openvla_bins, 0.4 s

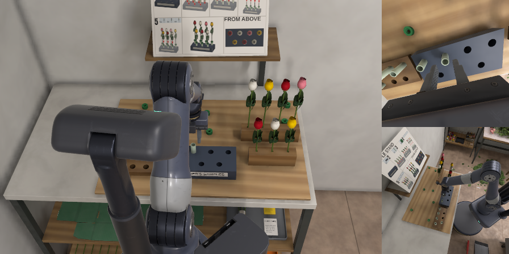R 7 44 1463, 5 69 72, 100 1 -8, 34. Base. Camera 2014, -5 -69 -72

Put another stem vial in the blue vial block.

101 131 127 128 128 128 78 128 128 128
